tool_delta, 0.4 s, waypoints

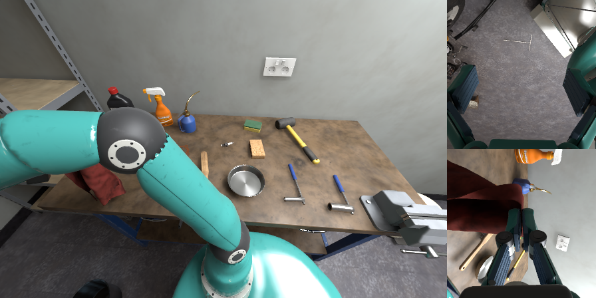R -383 274 259, 6 50 86, 3 -86 50, 2. L -354 399 -275, 0 100 0, 75 0 66, 96. Camera 595, 0 73 69, 100 0 0

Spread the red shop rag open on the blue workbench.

R500456455505500501498
